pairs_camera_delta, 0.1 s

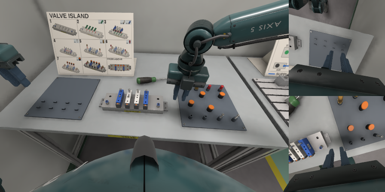R 126 2 443, -1 67 75, 98 13 -11, 19. L -410 -45 408, 0 67 75, -100 -5 5, 24. Base. Head 0 48. Camera 429, 0 -67 -74

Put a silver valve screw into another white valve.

R: position x=+53 y=+8 z=-7 rotation rx=+0.0 ry=-13.9 rz=-16.3 | L: position x=+0 y=+0 z=+0 rotation rx=+0.0 ry=-0.1 rz=+0.0 | base forward=+0 left=+0 turn_left=+0.0
